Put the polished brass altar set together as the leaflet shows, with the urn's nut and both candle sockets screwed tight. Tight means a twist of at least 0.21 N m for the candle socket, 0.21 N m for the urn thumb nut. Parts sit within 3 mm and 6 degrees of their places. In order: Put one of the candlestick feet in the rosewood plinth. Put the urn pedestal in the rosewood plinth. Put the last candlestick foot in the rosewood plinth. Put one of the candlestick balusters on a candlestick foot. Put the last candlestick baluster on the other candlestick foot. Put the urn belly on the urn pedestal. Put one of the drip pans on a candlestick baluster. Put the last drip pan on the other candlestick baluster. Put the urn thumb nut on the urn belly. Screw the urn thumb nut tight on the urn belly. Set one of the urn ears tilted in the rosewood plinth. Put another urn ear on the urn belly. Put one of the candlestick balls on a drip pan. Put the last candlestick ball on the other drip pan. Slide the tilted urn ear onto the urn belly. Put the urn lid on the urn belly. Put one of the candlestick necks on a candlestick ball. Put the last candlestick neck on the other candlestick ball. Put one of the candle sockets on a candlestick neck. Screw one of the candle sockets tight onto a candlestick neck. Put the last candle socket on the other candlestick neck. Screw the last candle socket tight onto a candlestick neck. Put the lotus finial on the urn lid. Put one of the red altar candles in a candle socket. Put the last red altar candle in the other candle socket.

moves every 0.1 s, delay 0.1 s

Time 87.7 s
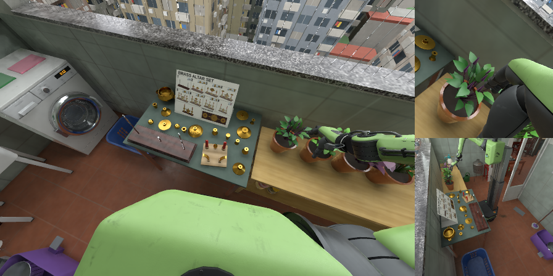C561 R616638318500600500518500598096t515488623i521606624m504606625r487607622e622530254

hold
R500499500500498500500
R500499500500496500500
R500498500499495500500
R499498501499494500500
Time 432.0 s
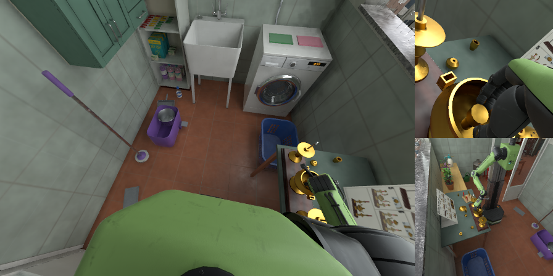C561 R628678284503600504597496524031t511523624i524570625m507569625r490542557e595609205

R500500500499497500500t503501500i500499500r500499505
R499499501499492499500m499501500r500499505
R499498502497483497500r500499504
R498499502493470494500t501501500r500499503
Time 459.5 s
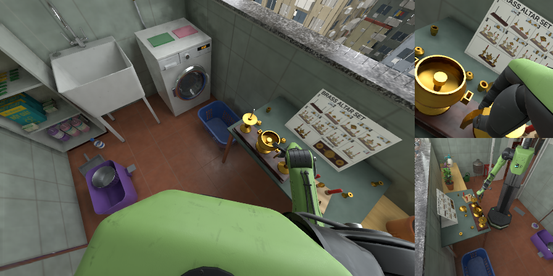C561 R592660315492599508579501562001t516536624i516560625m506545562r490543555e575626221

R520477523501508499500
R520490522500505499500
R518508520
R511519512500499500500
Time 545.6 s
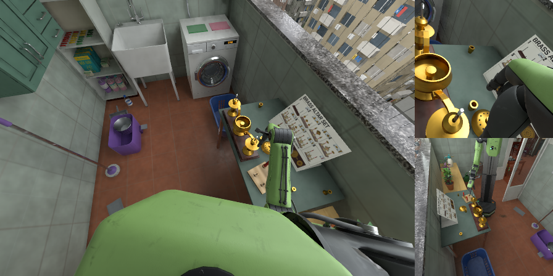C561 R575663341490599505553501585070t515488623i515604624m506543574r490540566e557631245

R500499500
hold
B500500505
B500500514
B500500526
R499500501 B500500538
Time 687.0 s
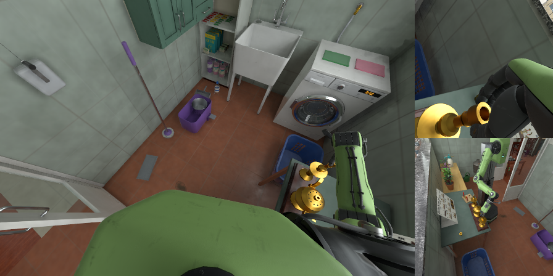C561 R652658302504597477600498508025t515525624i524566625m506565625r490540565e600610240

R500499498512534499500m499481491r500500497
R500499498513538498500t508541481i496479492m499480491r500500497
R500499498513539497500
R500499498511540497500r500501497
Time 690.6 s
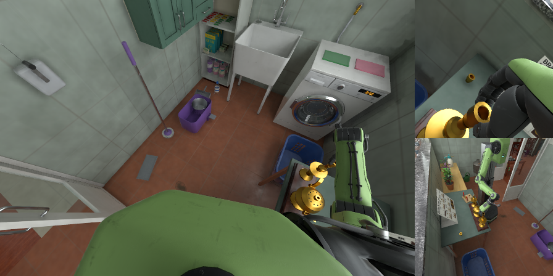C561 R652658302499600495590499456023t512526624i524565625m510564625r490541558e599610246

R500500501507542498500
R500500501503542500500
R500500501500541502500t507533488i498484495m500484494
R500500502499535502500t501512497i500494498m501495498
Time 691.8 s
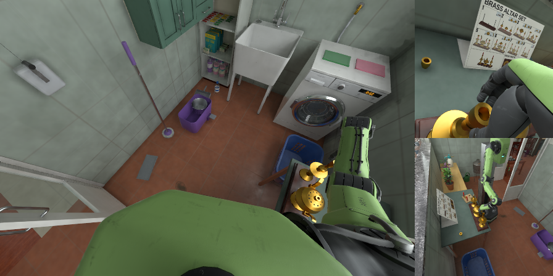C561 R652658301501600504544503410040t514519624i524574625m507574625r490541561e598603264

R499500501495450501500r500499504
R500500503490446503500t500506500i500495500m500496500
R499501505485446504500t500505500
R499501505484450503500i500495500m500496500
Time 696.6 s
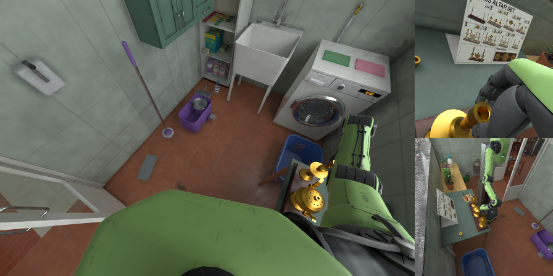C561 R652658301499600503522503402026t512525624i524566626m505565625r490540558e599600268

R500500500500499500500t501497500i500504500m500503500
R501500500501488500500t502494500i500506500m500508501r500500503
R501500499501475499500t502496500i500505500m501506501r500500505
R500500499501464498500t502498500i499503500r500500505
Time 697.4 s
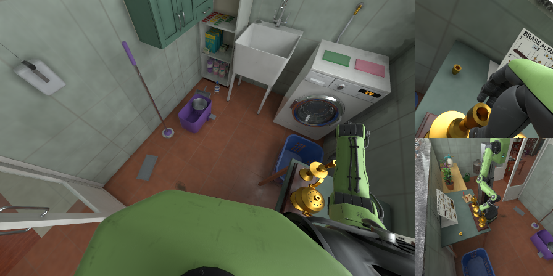C561 R652658302499600499581501442038t515520624i524573626m506573625r490540565e599609251

R499501505484448503500t500505500i500494500
R499501504485457501500t500499500i500494500m500495500
R498501502488468500500i500494500m500495500
R499500501494483500500i500499500m500495500
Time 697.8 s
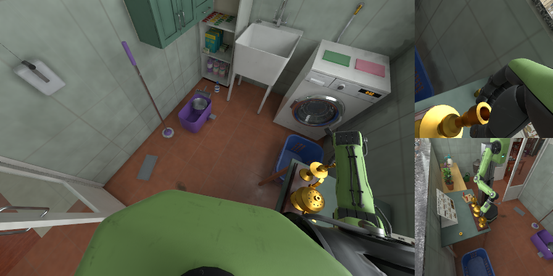C561 R652658302504597478600498507028t515523624i524567626m506566626r490540566e600610241

Rt500503500i500497499m500498499
Rt502520495i498488496m499491496r500501498
Rt503535488i497481494m499485493r500500497
R499500501t505542481i497476491m499480490
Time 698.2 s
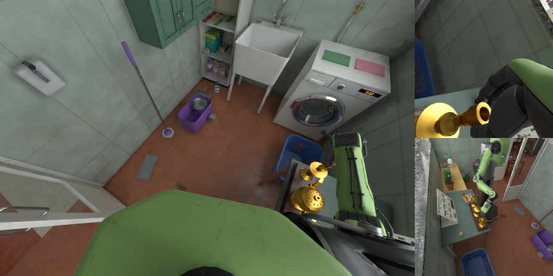C561 R652658302506597475599498516025t515525624i524566626m506564625r490540565e600610239

R499500501501502500500i497476491r500500497
R500500501502506500500t506541481i496475490m499480490r500500497
R500500501505513501500
R501499500508522501500t506537484i495478491m500482491r500500497
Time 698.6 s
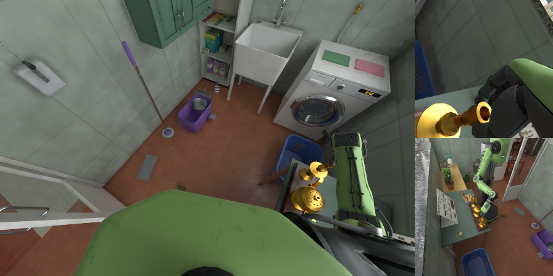C561 R652658302504597477599498511022t513526624i524565626m503562625r490540561e600610240

R501499499511530500500i497477491m504485492
R501499498513536498500t508541481i497474490m504483491r500501497
R500499498514539497500
R500500500512540497500
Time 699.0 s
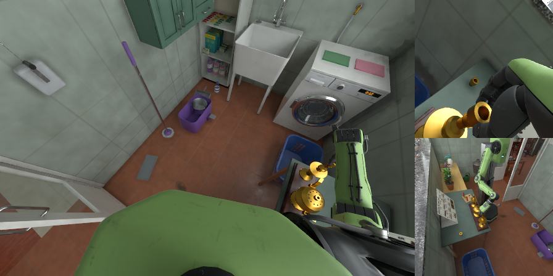C561 R652658302499600492594499467022t513526624i521565626m505562624r490541558e599610245

R500500500509541498500r499501499
R501500501506542499500
R502500502503542501500
R502500503501540502500t504530490i502482494m500488495
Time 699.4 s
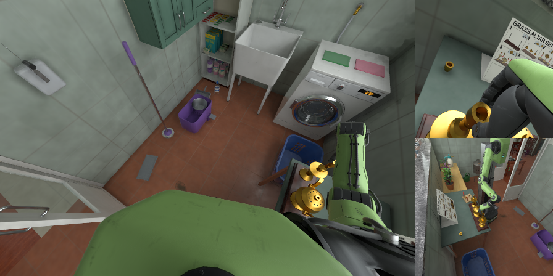C561 R652658301500600503560502420022t513525624i518565625m505561624r490542557e599608254

R502500503500534501500t501507498i501496499m500497499
R502500503500525500500t501499500i499501500m500501500
R501500502500515500500t502498500i498503500m500502500
Rt502497500i499503500m500503500
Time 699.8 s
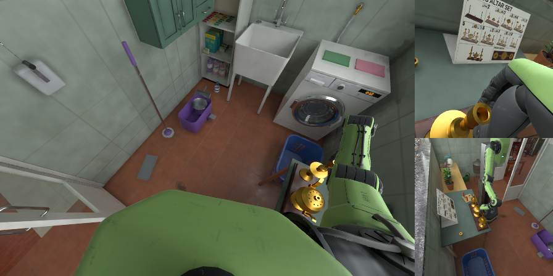C561 R652658301500600503520503402026t511524624i519567626m505563624r489542557e599600269

R501501501501495500500t502495500i499505500m500505500r501499501
R502500501501483500500t502495500i501507500m501509501r501499505
R501500499501470499500t502497500i504506500m502510501
R500500499501461497500t501500500i503502500m501506501r500499506
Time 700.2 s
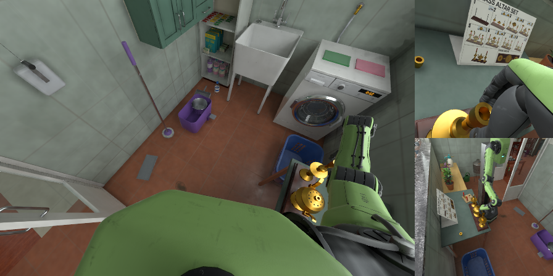C561 R652658302500600503533503406038t514519624i519573626m505570625r490541559e599600267

R499501499499454499500i504499499m501501500r500499505
R500500502494449501500t500502500m500499500r500500504
R500500504489446503500t500506500i502495500m500495500
R500501505484446504500t500505500
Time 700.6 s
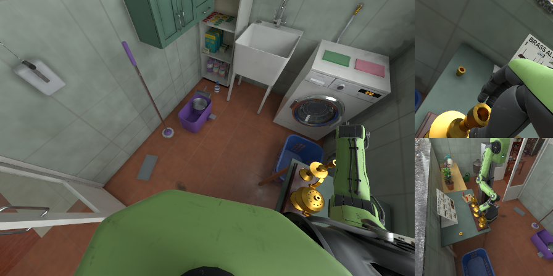C561 R652658302499600498586500449038t515520624i523573625m506574625r490540565e599609250

R499501504483452503500t500504500m500495500
R498501504486460501500t500499500i500494500m500495500
R499501502491475500500i500494500m500495500
R500500501497491500500i500494500m500495500
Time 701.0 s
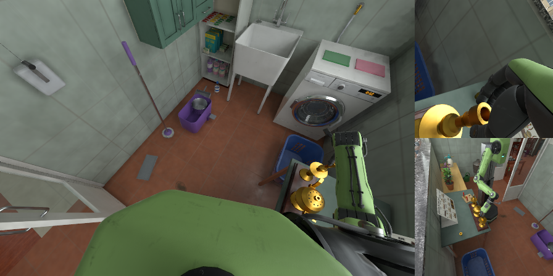C561 R652658302505597476599498511029t515523624i524567626m506567625r490540566e600610241

R500500500502506500500i500499500m500495500
R500500500506516500500t500501500i500497499m500499500
R499500499510526500500t502518496i498490497m500492497r500500499
R499500497512534499500t503531490i497483494m499487493r500500497
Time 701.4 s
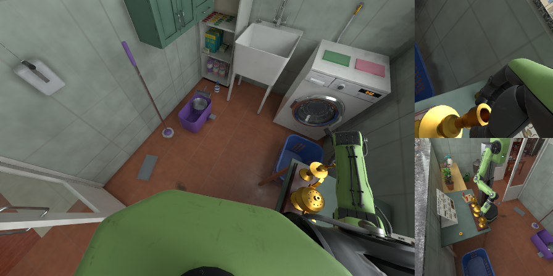C561 R652658302502598480600498500028t515522624i524565626m506565626r490540566e599610241

R500499497513538498500t504535487i497481493m499483492
R499499497513539497500t505537485i497479492m499481491r500500497
R499499497510540497500t503529490i498483494m500486494r500500497
R499499498507540498500t504530489i497482494m500485494
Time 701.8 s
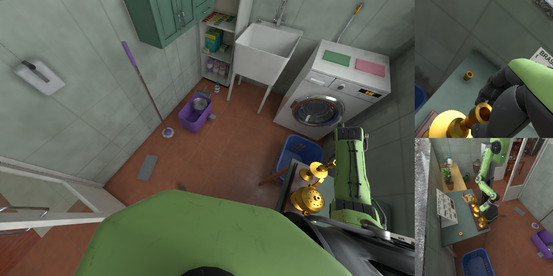C561 R652659302500600499585500448023t515525624i524564625m505564625r490541562e599610247

R500499499504541500500t503529490i497484494m500486494r500500497
R500499500501541502500t503528491i497485495m500487495
R500499501500537502500t502514497i499493498m500494498r500500499
R499499501499530501500t501500500i501500500m501500500r500500502
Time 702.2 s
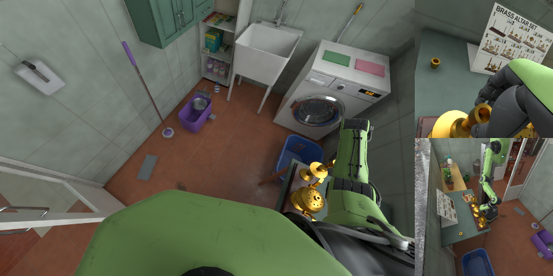C561 R652659301500600503541503409024t514525624i524563625m505564625r490541559e598605261

R499499501500520500500t501499500i500502500m500501500r500500502
R499499501500511500500t501498500i500503500m500502500
R499500500500500500500t501497500i499504500m499503500
R500500500500491500500t501494500i500509500m500507500r500500501
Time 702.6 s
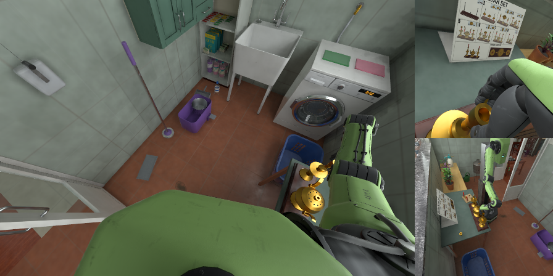C561 R652658302500600503517503402029t514522624i525566626m505567625r490541561e599598271

R501500500501478499500t501497500i499508500m501507500r500500503
R501500499501466498500t501499500i499505500m501505500r500500504
R500500499500457498500t500501500
R500500500497451500500t500501500i500499500r500500502
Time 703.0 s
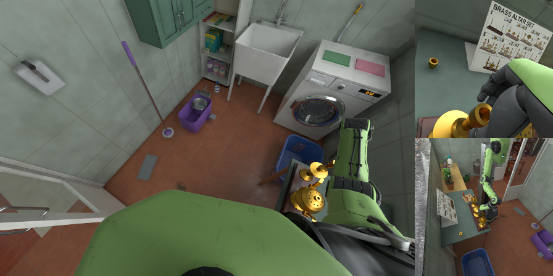C561 R652658301500600504552503415040t515519624i524574626m506574625r490540564e598604261

R500500502492447502500t500505500i500495500m500496500
R500501504487446503500t500505500i500494500r500500501
R499501505484448503500t500505500i500494500m500495500
R499501505484455502500t500499500i500494500m500495500
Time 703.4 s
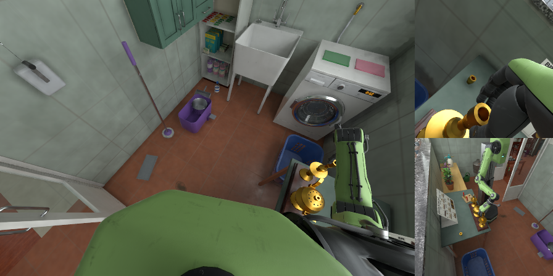C561 R652658302499599490597498474032t515522624i524569626m506570625r490540566e599610245

R499501504487465500500t500499500i500494500
R499500502493480500500i500493500m500495500
Ri500498499m500495500
hold
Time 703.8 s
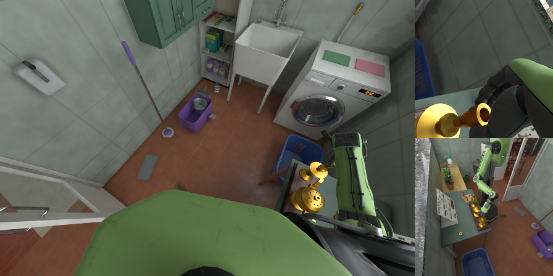C561 R652658302506597475599498516028t515521624i524565627m506565625r490540566e600610240

R499501501500500500500t500508499i499492498m500497499
Rt502525493i498484495m500490495r500500498
R498500500t504540485i496477492m499483491r500500497
Rt505543481i496475490m499480490
R499500500501502500500i495474489r500500497
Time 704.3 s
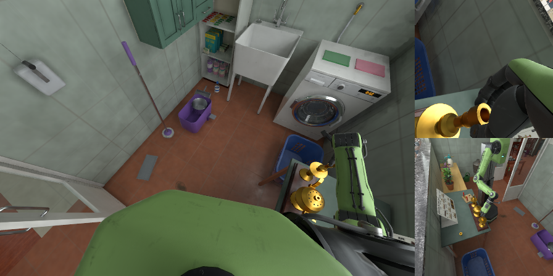C561 R652658302506597475599498517024t515524624i524564626m506563625r490541564e600610240

R499499499504511501500t505542481r500500497
R500499499507520501500t506542481i490478491m500480490
R500499499509525501500m500478489r500500497
R500499498509525500500t510542480
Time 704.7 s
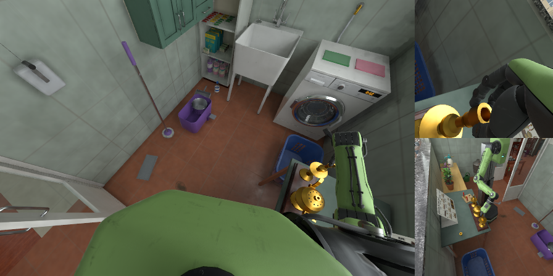C561 R652659302502598480600498502020t512526624i531557624m506564625r490541561e599610241

R499499497508524499500i491478490r500501497
R499500498507521499500
R498500500504513499500t512542480i493476489m495478489r500501498
hold
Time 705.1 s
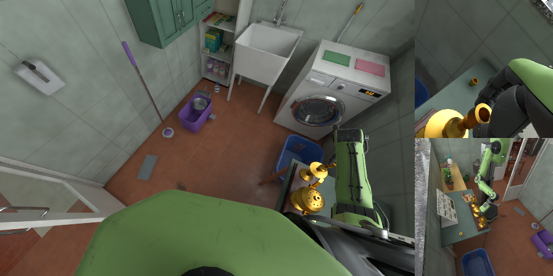C561 R652658302499600492595498468024t511524624i521563626m510563625r490541558e599610245

R498500501t513544480m497480491r499501499
Rt511543480i493474488m502485493
R500500503501501500500i491472487m503489495
R500500503504509499500
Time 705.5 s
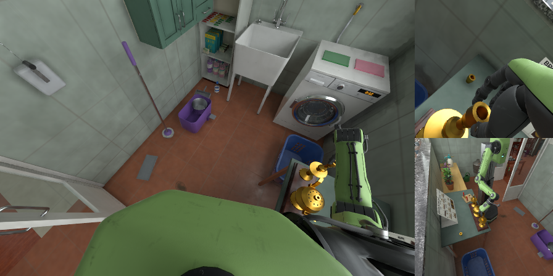C561 R652658301499600493593499464020t515525624i529562626m504558623r490542556e599610246

R500500503506519498500
R500500502507524498500
R500500503506525498500
R500500503505524499500
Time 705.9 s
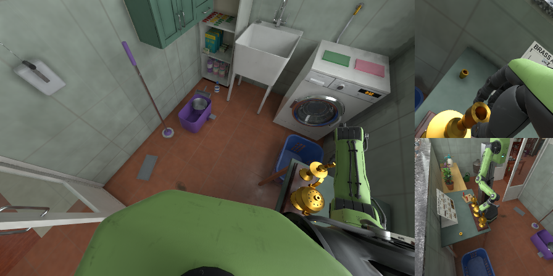C561 R652658301500600499583500444021t513525624i526563626m505559624r489543556e599610248

R501500503503521500500
R501500504502513500500
Rt514543479i493471486m500486493r500501499
hold
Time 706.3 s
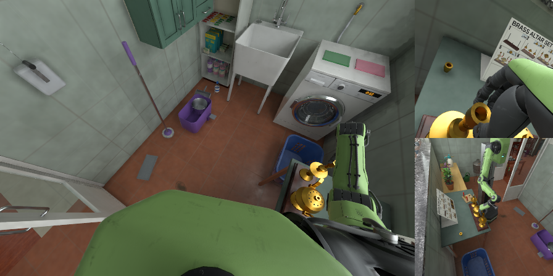C561 R652658301501600503564501423021t511525624i526562626m505560624r489543556e599608254

hold
R501500504t508524493i496485494m500493497
Rt499500500i501500500m500500501r500499501
Rt499499500i501501500m500502500
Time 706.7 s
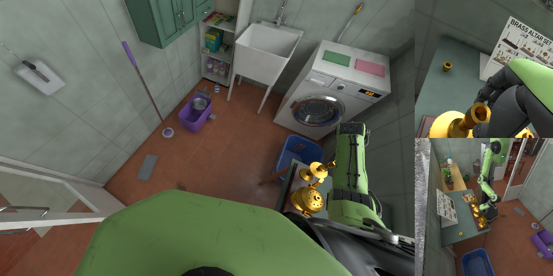C561 R652658301502600503564502423021t512525624i525563626m505560623r489543555e598608254

Rt500498500i501502500m500503501
Rt501497500i500503500m500504500
Rt502494499i500510499m500509500r500499502
Rt503494500i498510499m501512501r500499505
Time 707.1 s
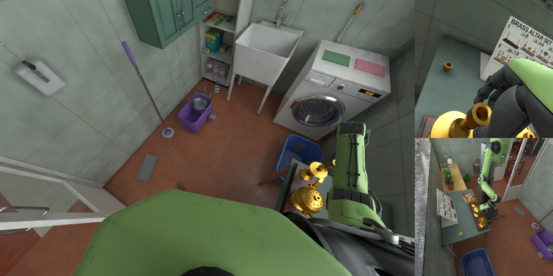C561 R652658301501600504563502423027t511522624i526566626m505563624r489542556e598608254

Rt503498500i498507499m501511501r501498506
Rt502501501i498501500m501504501r501499506
Rt502503500i499499500m501499500r500499505
R500500500500497500500t501502500
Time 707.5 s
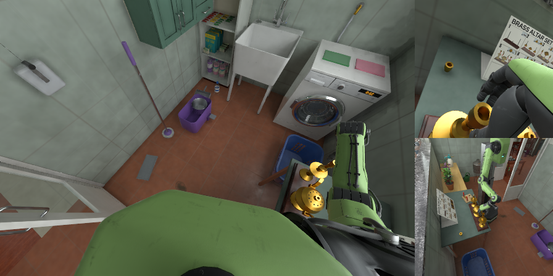C561 R652658302501600504564502423042t514518624i524575625m506575625r490540562e598608254

R499500501499492500500m500499500r500500502
R500500501498481501500
R500500501494468502500
R500500502492463502500
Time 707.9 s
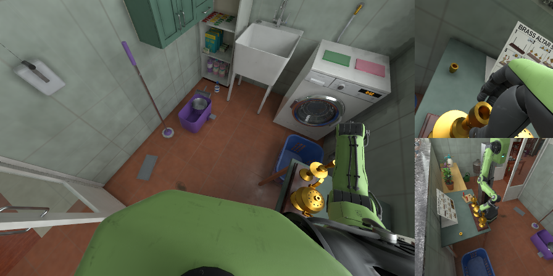C561 R652658302500600503573502432039t515520624i524574626m506573625r490540566e598609251

R500500502491467502500
R500500502493478502500t500504500i500495500m500495500
R499500502496490501500
Ri500494500
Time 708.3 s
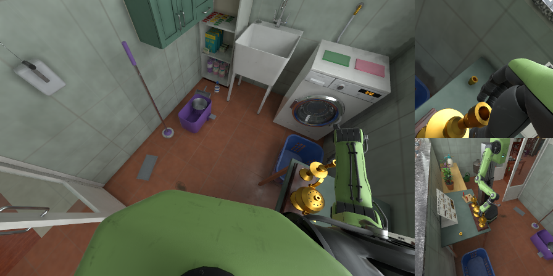C561 R652658302499600491596499471037t515520624i524573626m506573625r490540566e599610245

R499500501500500500500t500504500i500494500m500495500
R500500500i500494500m500495500
Rt500503500i500499500m500498500
Rt501507499i499495499m500497499
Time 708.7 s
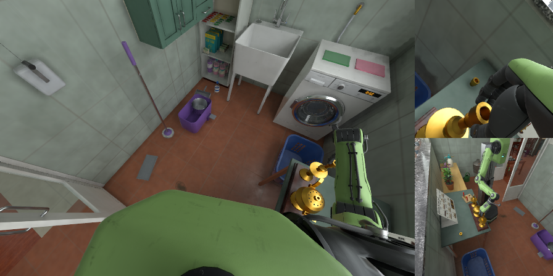C561 R652658302498599490596499473027t515524624i524567626m506567626r490540566e599610245

Rt502524493i498487496m500490496r500500498
Rt504538484i497479492m499482491r500500497
Rt505541481i497477491m499480490
R500500500502506499500t506542480i496476491m499479490r500500497
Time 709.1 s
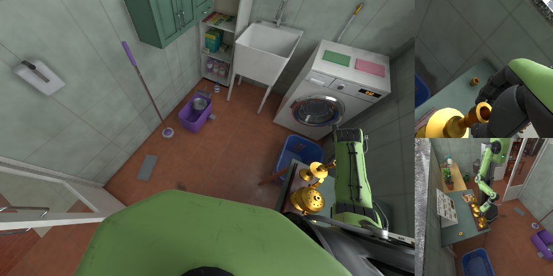C561 R652658302498599490596499473024t515527624i524565626m506566625r490540564e599610245

R500500499506518498500r500500497
R500500498508527498500
R499500498508530498500r500500497
R498500498506529498500
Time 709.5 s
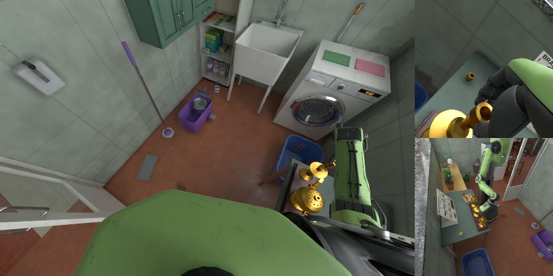C561 R652658302499600498588500453023t511527624i525564625m506566625r490540561e599610247

R498500498504527499500
R498500498502521500500t514542479i496479491m499478490r500501498
hold
hold
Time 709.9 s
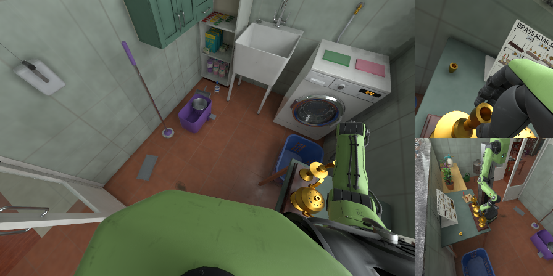C561 R652658302501600504566503425022t507528623i525562625m506566625r490541558e598608254

Rt517542479r500501499
hold
Rt509523493i497489496m498488496
Rt499500500i500499500m500499500r500499501
